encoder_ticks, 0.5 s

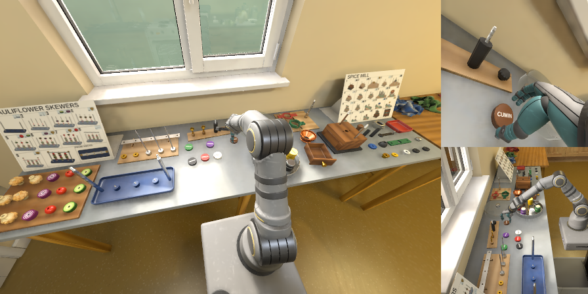R joints 6 32 5 97 -48 25 67, 589 -57 34, 0 0 -100, 87 -50 0, 56, tips 13 5 105, 17 74 105, 3 73 105. Torso joints 447. Base. Camera 16 143 636, 64 -13 -75, -20 -98 0
2116,2416,2101,3146,1504,2330,2805,56,13,5,105,17,74,105,3,73,105,447,0,0,2048

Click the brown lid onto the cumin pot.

2110,2443,2093,3152,1451,2307,2863,56,13,5,105,17,74,105,3,73,105,447,0,0,2048
